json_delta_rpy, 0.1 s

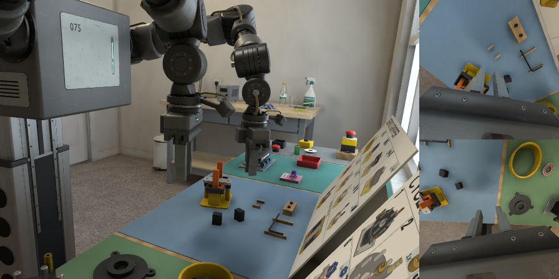R 440 -139 160, 0 0 -100, 11 -99 0, 30. L 538 102 102, 0 0 -100, 50 -87 0, 18. Base. Camera 654 -676 361, -28 93 -23, 95 30 4

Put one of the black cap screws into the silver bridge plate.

{"left": {"position": {"x": 8.9, "y": 0.0, "z": -2.8}, "rotation": {"roll": 0.0, "pitch": 0.1, "yaw": 3.8}}}
